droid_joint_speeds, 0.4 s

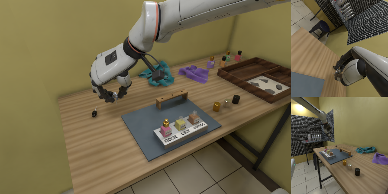R joints -19 3 108 22 40 -96, 607 247 175, 39 -13 -91, 26 97 -3, 10, tips 21 48 176, 34 79 178, 9 80 178, -15 61 79, -31 60 72. Torso joints 417. Camera 112 348 513, 75 -33 -58, -42 -91 -3

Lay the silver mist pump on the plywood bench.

[-0.32, 0.10, 0.11, -0.68, -0.81, 1.21, 1.00, 0.000, 0.000, 0.000, 0.000, 0.000, 0.000, 0.000, 0.000, 0.000, 0.000, 0.000, 0.000, 0.000, 0.000, 0.000, 0.000]
